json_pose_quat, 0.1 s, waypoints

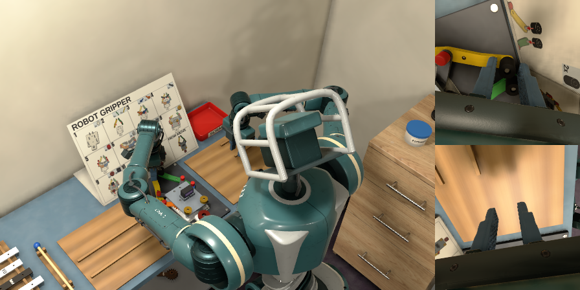R 423 -228 108, 0 0 -100, -100 0 0, 28. L 572 24 41, 0 0 -100, 87 -49 0, 30. Base. Camera -429 694 1386, 51 -49 -71, -67 -74 3
{"right": {"position": [0.423, -0.228, 0.108], "rotation": [0.000, 0.708, -0.706, 0.001], "gripper": 0.028}, "left": {"position": [0.572, 0.024, 0.041], "rotation": [0.002, 0.862, 0.507, -0.001], "gripper": 0.030}, "base": [0.000, 0.000, 0.000]}

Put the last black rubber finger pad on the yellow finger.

{"right": {"position": [0.423, -0.227, 0.109], "rotation": [0.000, 0.707, -0.707, 0.004]}, "left": {"position": [0.571, 0.026, 0.096], "gripper": 0.035}}
